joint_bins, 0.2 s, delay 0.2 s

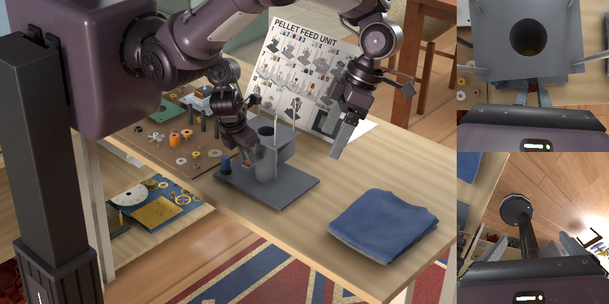R joints -1 135 -16 114 -76 51 153, 271 -439 1209, -36 17 -92, -73 -67 16, 110. L joints 62 11 -99 79 -57 -41 142, 476 -31 879, 34 -4 -94, -13 -99 0, 18. Torso joints 879. Base. Camera -654 -1083 1914, 59 59 -55, 70 -71 -1

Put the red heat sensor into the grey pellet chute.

128 128 128 128 128 128 128 255 128 128 128 128 128 128 128 89 128 128 128 128
